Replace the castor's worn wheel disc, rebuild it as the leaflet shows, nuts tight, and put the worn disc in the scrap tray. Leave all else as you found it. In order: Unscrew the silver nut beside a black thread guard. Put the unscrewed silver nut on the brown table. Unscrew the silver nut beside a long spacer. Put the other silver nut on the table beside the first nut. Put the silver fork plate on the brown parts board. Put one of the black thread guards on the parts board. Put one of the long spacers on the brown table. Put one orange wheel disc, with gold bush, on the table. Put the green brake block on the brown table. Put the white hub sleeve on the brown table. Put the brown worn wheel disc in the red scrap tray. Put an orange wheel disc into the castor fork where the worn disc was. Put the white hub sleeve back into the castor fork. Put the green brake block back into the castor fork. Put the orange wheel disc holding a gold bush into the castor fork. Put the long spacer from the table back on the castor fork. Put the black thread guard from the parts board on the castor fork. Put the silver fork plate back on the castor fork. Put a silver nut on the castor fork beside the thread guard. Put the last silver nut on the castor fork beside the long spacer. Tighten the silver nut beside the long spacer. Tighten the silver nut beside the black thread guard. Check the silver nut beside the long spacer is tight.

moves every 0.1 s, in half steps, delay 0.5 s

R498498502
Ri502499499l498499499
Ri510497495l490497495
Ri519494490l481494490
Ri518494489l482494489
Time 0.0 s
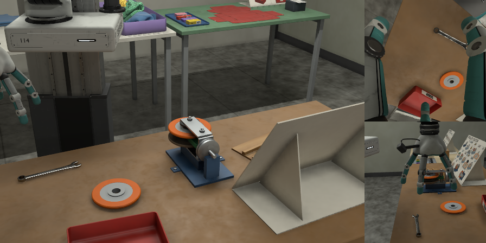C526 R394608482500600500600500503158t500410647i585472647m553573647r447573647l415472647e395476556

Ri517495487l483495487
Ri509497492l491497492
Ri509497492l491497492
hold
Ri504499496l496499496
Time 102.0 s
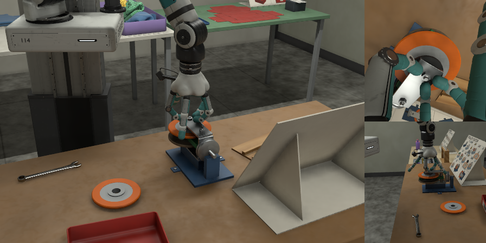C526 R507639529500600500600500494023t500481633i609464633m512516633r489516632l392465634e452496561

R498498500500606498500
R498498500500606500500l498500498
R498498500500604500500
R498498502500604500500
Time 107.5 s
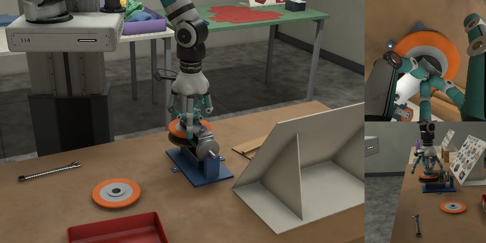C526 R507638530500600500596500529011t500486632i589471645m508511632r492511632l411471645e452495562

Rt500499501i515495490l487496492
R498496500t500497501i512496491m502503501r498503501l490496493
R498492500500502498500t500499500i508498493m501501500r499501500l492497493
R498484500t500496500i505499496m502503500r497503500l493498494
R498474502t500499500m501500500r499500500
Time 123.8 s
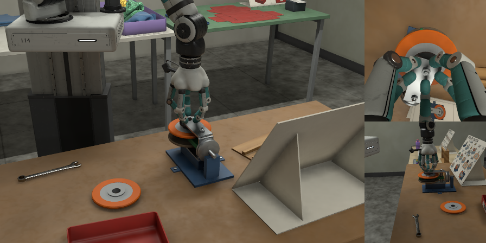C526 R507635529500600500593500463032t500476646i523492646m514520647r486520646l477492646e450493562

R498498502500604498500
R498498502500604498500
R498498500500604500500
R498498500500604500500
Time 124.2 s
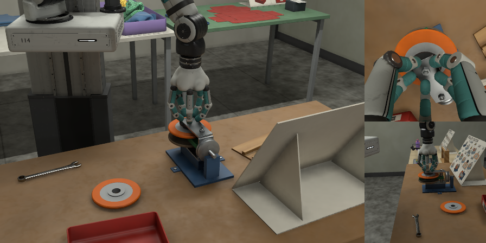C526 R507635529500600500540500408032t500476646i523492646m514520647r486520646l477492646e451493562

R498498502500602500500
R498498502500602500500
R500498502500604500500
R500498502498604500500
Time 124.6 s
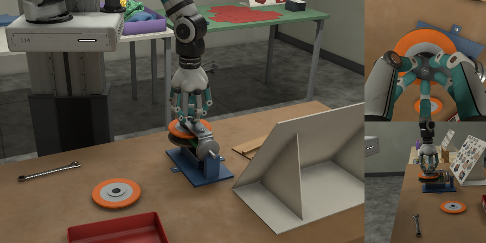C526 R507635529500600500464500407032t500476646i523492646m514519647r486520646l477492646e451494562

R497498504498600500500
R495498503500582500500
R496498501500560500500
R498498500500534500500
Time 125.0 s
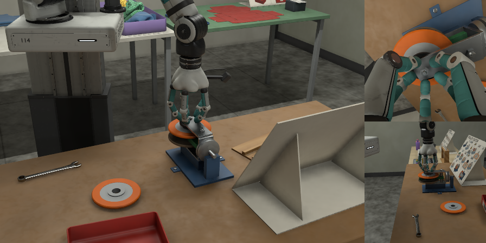C526 R507635529500600500409500458032t500476646i523492646m514519647r486520646l477492646e451494562

hold
R498498502
hold
Rt500501500i499501500m499499500r501499500l501500500
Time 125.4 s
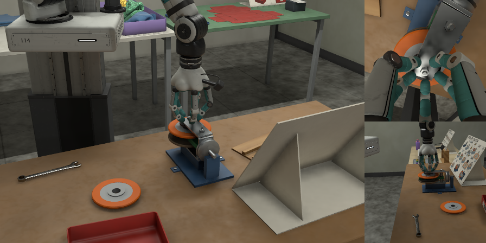C526 R507635529500600500402500517032t500476646i523492646m514520647r486520646l477492646e451494562

Rt500504500i496502500m497496500r503496500l504501500
hold
Rt500504500i495501500m499498500r503496500l504502500
Rt500504500i495501500m500500499r503496500l504502500
Rt500504500i495501500r503496500l505502500
Rt500504501i495502500r503496500l505501500
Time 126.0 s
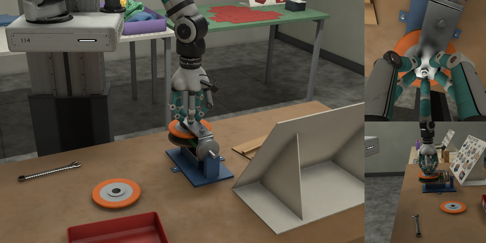C526 R507635529500600500403500523031t500477646i523493646m514519647r486519646l478493646e451494562

Rt500504500i495502500r503496500l505501500
Rt500505500i495502500r503496500l505501500
Rt500502500i495502500r503495500l500500499
R496500501500496500500t500502499i497501498m500499500r502497498l503501498
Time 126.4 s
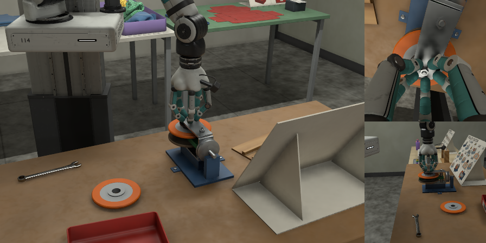C526 R507635529500600500403500522022t500482646i517494647m512517647r490514647l482495647e451494562

R496500501500480500500t500505496i493502495m497495497r504494495l508502495
R498500502500458500500t500508495i490503493m495493496r506492493l511503494
R498498502500430500500t500505497i493502496m497496498r504494496l507502497
R496498501500410500500t500505497r504494496l507502497
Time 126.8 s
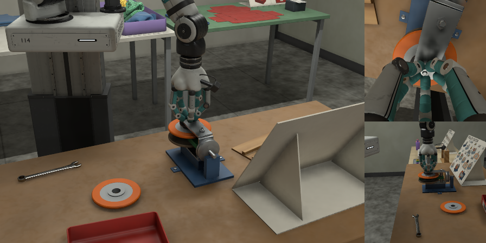C526 R507635529500600500403500522017t500486647i512496648m513518646r492511648l486496648e451493562

R496498501500400500500t500506497i491501495m499499499r505493495l508502496
R496498501500398500500t500507497i490501495m499498499r506492495l509503496
R496498501500398500500r505492495
R496498501500400500500l508502496
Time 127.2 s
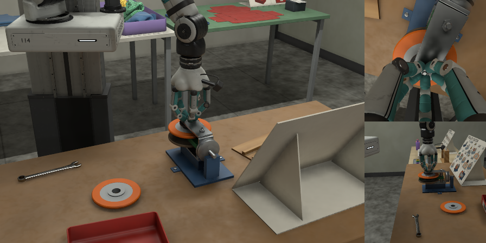C526 R507635530500600500400500500011t500487646i512497646m509513643r493510646l487496646e451494562

R496500499500400500500
R496500499500398500500
R496498499500398500500
R498498500500398500500
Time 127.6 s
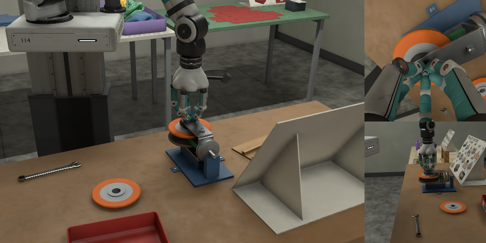C526 R507635530500600500426500433010t500486646i512497647m508511643r494510646l488496646e451493563

R498500500500400500500
R498500502500400500500
R498500502500398500500
R498500500500398500500i489500494l507501496
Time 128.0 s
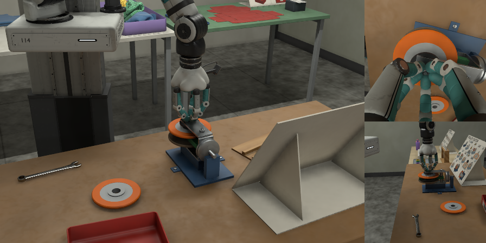C526 R507635530500600500492500400010t500487647i512497647m508511643r494510646l488497646e451493563

R498498500500398500500
R498498500498398500500
R498498500498400500500
R498498500500400500500
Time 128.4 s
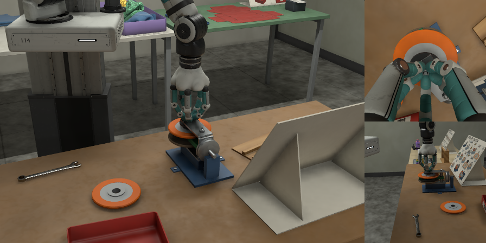C526 R507635530500600500562500421010t500487646i513497647m508511643r494511646l488497646e451493562

R498498500500398500500
R498498502500398500500
R498498502498398500500
R498498502498400500500
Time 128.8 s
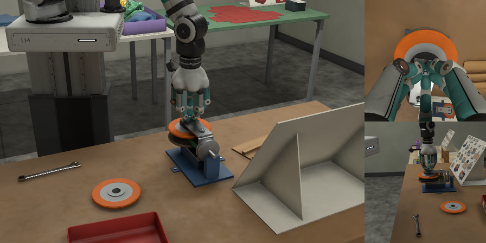C526 R507635530500600500599500485010t500487646i512497647m508511643r494511646l488497646e450493562

R498498502500400500500
R498498500500398500500
R498498500500398500500
R498498502500398500500
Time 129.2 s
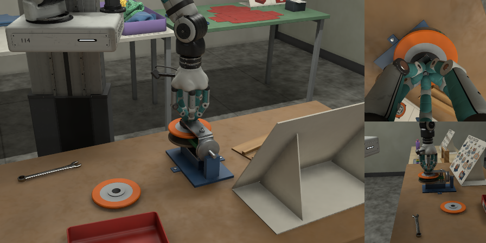C526 R507635529500600500582500557010t500487646i512497647m508511643r494511646l488497646e451493562

R498500502498400500500
R496500501498402500500
R496498499500420500500
R498498500500442500500
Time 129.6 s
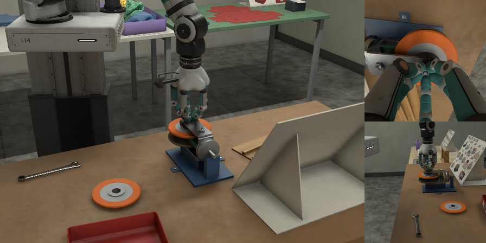C526 R507635529500600500521500598010t500487646i512497647m508511643r493511647l488497646e451493562

R498498500500468500500t501507496i488500493r505492495l508500496
hold
hold
Rt501505497i492500496r504494496l506500497
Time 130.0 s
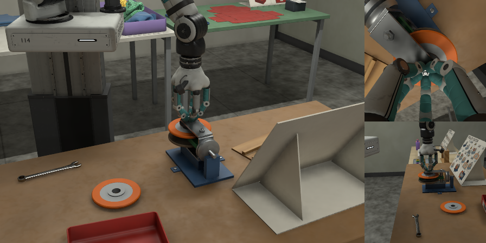C526 R507635529500600500451500587010t500487646i512497646m508511643r493511647l487497646e451493562

Rt500501499i497500499r501498499l502500499
Rt500499500i501500500m501500500r500500499l499500500
Rm501501500r500501500
Rt500499500i501499500
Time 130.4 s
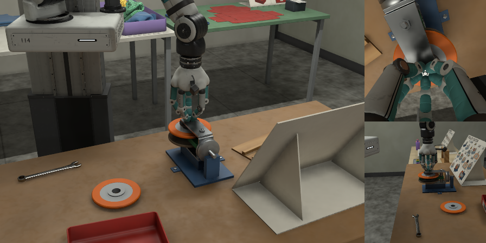C526 R507635529500600500435500576010t500488646i512497646m508511643r493511647l487497646e451493562

Rt500499500m501502500r500501500l499499500
Rt500497500i503499500m502503501r498502500l497498500
Rt500493500i507497500m505507502r494506499l493497500
Rt500491500i509497500m507510503r494507500l492497500
Ri507497500
Rr498503500
Rm501502501
R498498502500504500500m500500501
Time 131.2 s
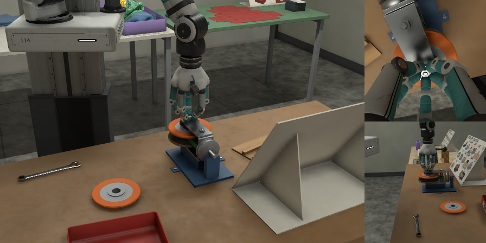C526 R507635529500600500435500576017t500484646i515496646m510514643r491514647l484495647e451493562

R498498502500522500500m499499501
R498498502500546500500m499498500
R497498504500572500500m498498500
R497498504500592500500m498498500
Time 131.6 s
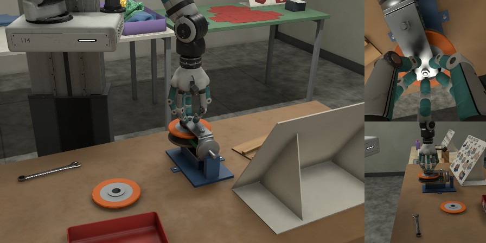C526 R507635529500600500435500576034t500476646i522493646m516522646r486520647l477493647e451493562

R498498502500602500500
R498498500500604500500
R498498502500602500500
R498498502500602500500
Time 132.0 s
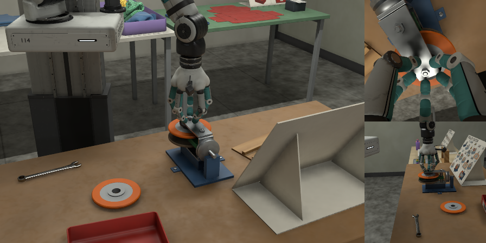C526 R507635529500600500455500589034t500476646i523493646m516521647r486520646l477493647e451493562

R498498502500604500500
R500498502500604500500
R498498502500604500500
R498498500500606500500
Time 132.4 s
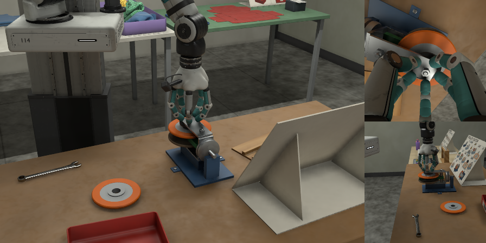C526 R507635529500600500528500596033t500476646i523493646m514520647r486520646l477493647e451493562

R498498500500606500500
R498498502500606500500
R497498504498604500500
R498498502498604500500
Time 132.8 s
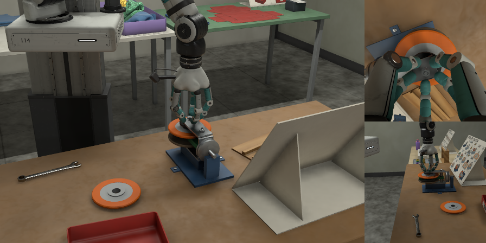C526 R507635529500600500587500550032t500476646i523493646m514520647r486520646l477493647e451493562

R498498502500604498500
R498498500500602498500
R498498502500604500500
R498498502500606500500
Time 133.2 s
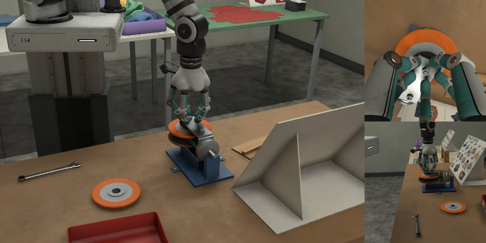C526 R507635529500600500597500474032t500476646i523493646m514520647r486520646l477493647e451493562

R498500502500608498500
R496498501500608498500
R496498501500608500500
R498498502500606500500
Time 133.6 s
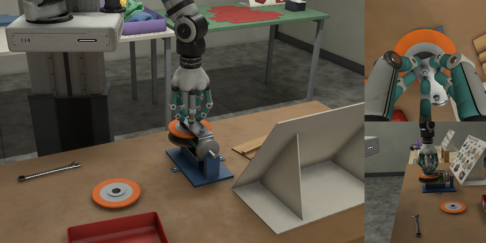C526 R507635529500600499551500414032t500476646i523493646m514520647r486520646l477493647e451494562

R500498502500604500500
R498498502500606500500
R498498502500606500500
R498498502500606500500
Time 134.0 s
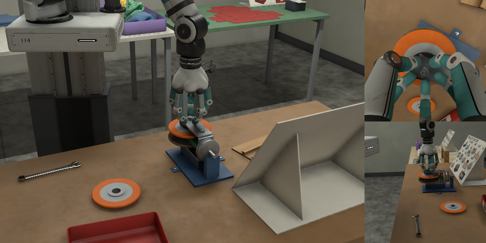C526 R507635529500600500474500403032t500476646i523493646m514520647r486520646l477493647e451493562

R498498502498600500500
R498498502498580500500
R498496502500558498500
R498496502500532498500
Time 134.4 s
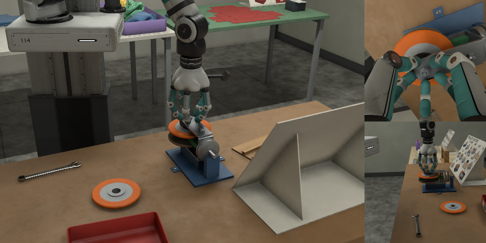C526 R507635529500600500413500450032t500476646i523493646m514520647r486520646l477493647e451494562

hold
R498498502
hold
Rt500501500i498500500m499498500r501498500l502500500
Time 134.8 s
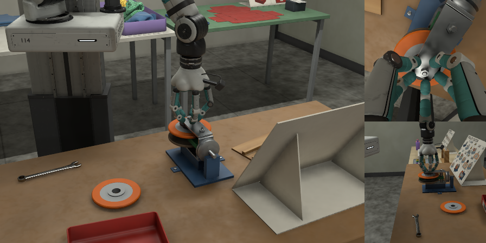C526 R507635529500600500401500514032t500476646i523493646m514520647r486520646l477493647e451493562

Rt500504500i496501500m497496500r502496500l505501500
Rt500504500i496501500m497496500r502496500
Rt500504500i496502500m497495500r503496500l505502500
Rt500504500i496502500m497495500r503496500l505502500
Rt500504500i495502500m497495500r503496500l505502500
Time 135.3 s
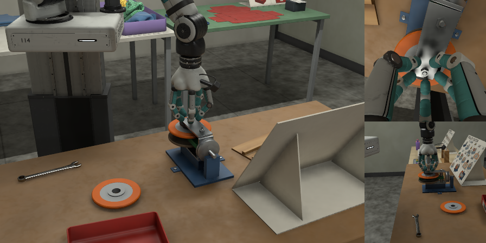C526 R507635529500600500403500523032t500476646i523493646m514520647r486520646l477493647e450493562

Rt500504500i495501500m497495500r503496500l505502500
Rt500504500i495501500m496495500r503496500l506502500
Rt500504500i495501500m496495499r503496500l501500499
Rt500505500i495502500m499499499r500500499
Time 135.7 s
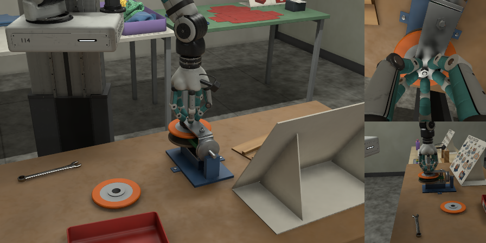C526 R507635529500600500403500523022t500481646i518494647m511515647r488516647l482494647e450493562

Rt500501500i494502500r500500499
Rt500503498i495502497m495494496r504494497l508503497
Rt500505496i491503493m492489493r508489494l512504494
Rt500506496i491503493
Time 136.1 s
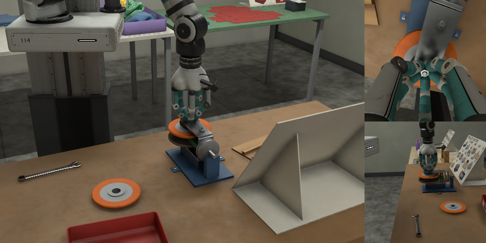C526 R507635529500600500403500523012t500486646i513496647m508510648r491512647l486496648e450493562

R498498502500496500500l511505495
R498498502500478500500l510505495
R498498502500454500500
R498496502500428500500m493491494l510506494
R498496502500408500500
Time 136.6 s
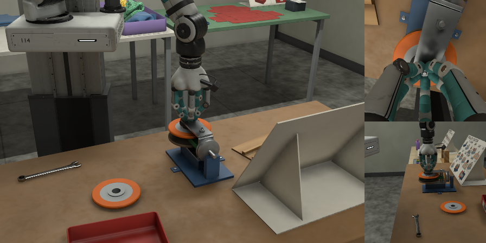C526 R507635529500600500403500523009t500487646i511496647m507509647r492511647l487495647e450493562

R498496502500400500500
R498498502500398500500
R498498502500398500500
R496496501500398500500
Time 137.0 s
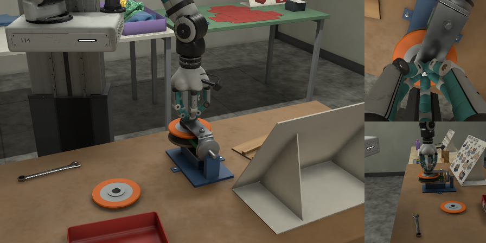C526 R507635529500600500400500499009t500487646i511496647m507509647r492511647l487495647e451493562

R496496501500400500500
R496498501500400500500
R496498501500398500500
R496498501500398500500
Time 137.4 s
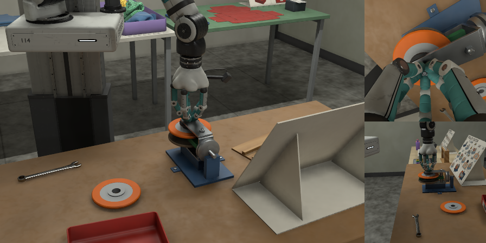C526 R507635529500600500427500432009t500487646i511496647m507509647r492511647l488495647e451493562

R496498501500398500500
R496498501500398500500
R496498499500400500500i490505494m492492495r505490495l509507495
R496498499500400500500
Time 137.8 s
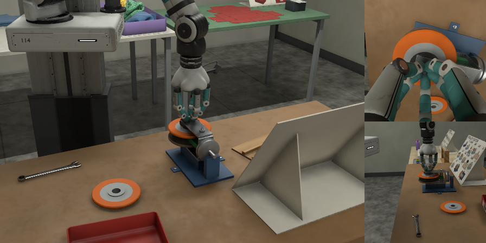C526 R507635530500600500493500400009t500487646i511495647m508509647r493511647l488495647e451493562

R496498499500398500500
R498500500500398500500
R498500500500400500500
R496500499500400500500
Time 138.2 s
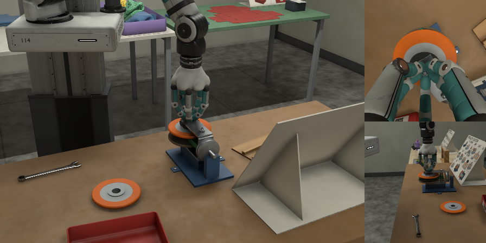C526 R507635530500600500564500423009t500487646i511495647m508509647r493511647l488495647e451493563

R496500499498398500500
R496498501498398500500
R498498502500398500500m491491493r506490493l509505494
R498500500500400500500
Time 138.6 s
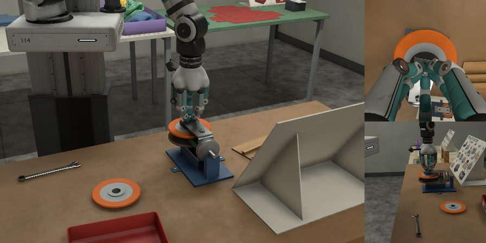C526 R507635530500600500599500487009t500488646i511496647m508509648r492511648l488496647e451493562

R498500500500400500500
R498500502500398500500
R498500502498398500500
R498500502498398500500t500505498i491505495
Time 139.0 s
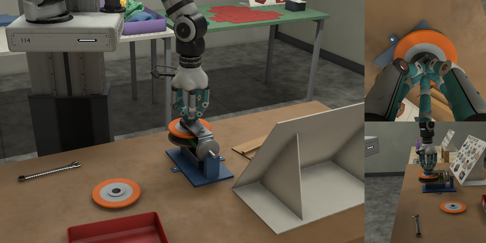C526 R507634530500600500581500558009t500488646i511496647m508509648r492511648l487496648e450493563

R498498502500400500500
R498498500500404500500
R498498500500422500500
R498498502500444500500
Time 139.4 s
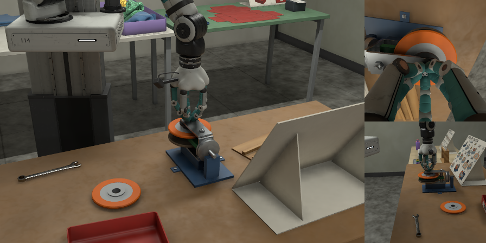C526 R507635530500600500519500598009t500488646i511496647m507509648r492511647l487496647e450493562

R498498502500470500500
hold
hold
Ri492505494m492492494r506490494l509506495
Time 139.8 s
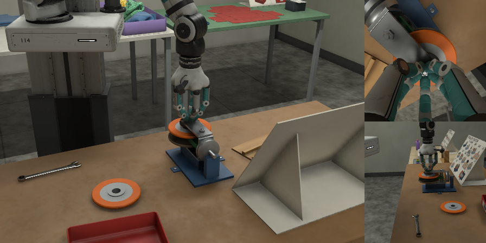C526 R507635529500600500450500587009t500488646i510496647m507509648r492511647l487496647e450493562

Rt500502499i496502498m496496498r503495498l504503498
Rt500499500i500500501m501500500r501500500l501500500
Ri501500500r500500499l499500500
Rm500500499r500500499
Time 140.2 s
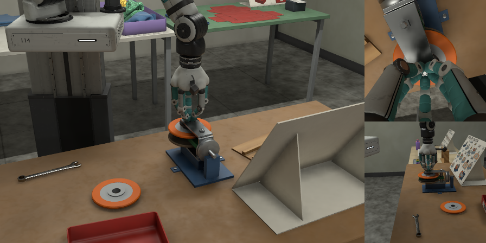C526 R507635529500600500434500575009t500488646i510496647m507509648r492511647l487496647e450493562

Rt500499499i501500499m500501499r499501499l499500499
Rt500498500r499501500l498500500
Rt500495500i506498500m503505500r497504500l495499500
Rt500492501i509497500m506509500r496506500l493498500
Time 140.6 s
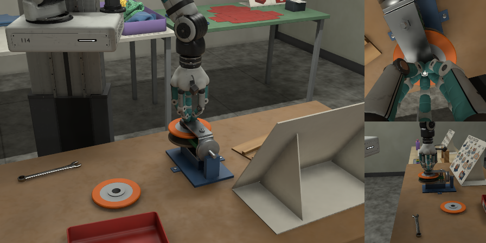C526 R507634529500600500435500576011t500487647i512496648m508510648r491512648l486495648e450493562

Rt500491500i510497500m506509499r495506499l493498499
Rt500495500m504506499
Rm502502500r498502500
Rr500501500
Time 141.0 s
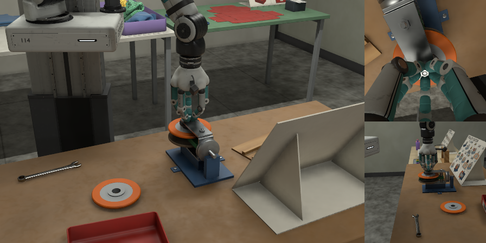C526 R507635529500600500435500576014t500485646i513495647m508511647r490513647l484495647e450493562

R498498502498514500500
R498498502498536500500
R498498502500562500500
R498498502500586500500
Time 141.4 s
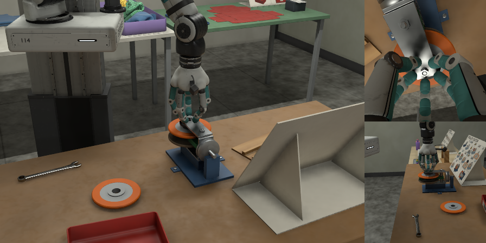C526 R507635529500600500435500576032t500476646i522492647m514520646r486519646l478493646e450493562

R498498502500600500500
R498498502500606498500
R498498502500608498500
R498500502500606500500
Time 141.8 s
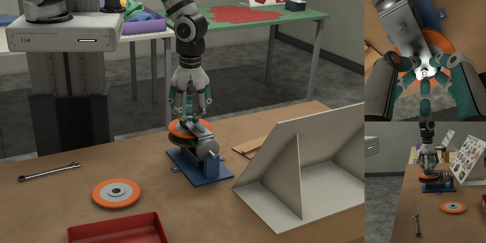C526 R507635529500600500449500586032t500476647i523492647m515520647r486520646l477493647e450493563

R498500502500604500500
R498498500500606500500
R498496500500608500500
R498498502500606500500
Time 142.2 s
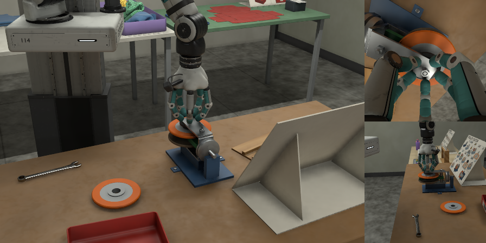C526 R507635529500600500521500598032t500476647i523492647m515520647r486520646l477493647e450493563

R497500504500604500500
R498498502500602500500
R498498502500602498500
R498498502500604498500
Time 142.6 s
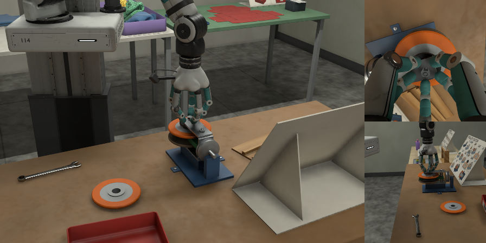C526 R507635529500600500584500554032t500476647i523492647m515520647r486520646l477493647e450493562

R498498502500604500500
R500496500500606500500
R500496502500608500500
R498498502500608500500
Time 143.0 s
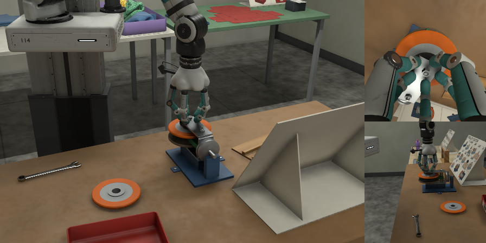C526 R507635529500600500598500480032t500476647i523492647m515520647r486520646l477493647e451493563

R498498502500608498500
R496498499500606498500
R496498501500604500500
R498498502500602500500
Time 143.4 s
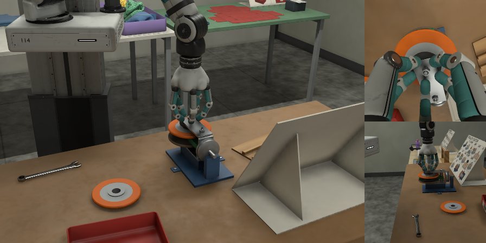C526 R507635529500600500555500416032t500476647i523492647m515520647r486520646l477493647e451493563

R500498502500602500500
R498498502500604500500
R496498501500604500500
R496498501498604500500
